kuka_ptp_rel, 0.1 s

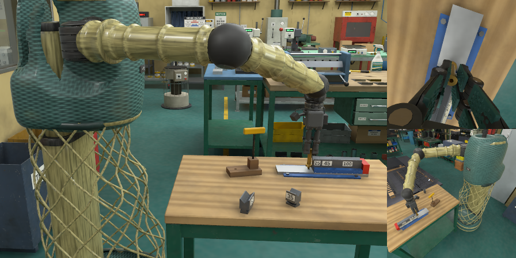R joints 92 24 69 82 94 70 -128, 837 -43 95, 0 0 -100, -8 100 0, 13. Torso joints 786. Base. Camera 632 -1389 563, -16 94 -29, 99 17 -1

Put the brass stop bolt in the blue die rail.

PTP_REL {A1 -0.11, A2 -0.15, A3 -0.02, A4 -0.20, A5 -0.02, A6 -0.05, A7 -0.03}
GRIP(0.4)
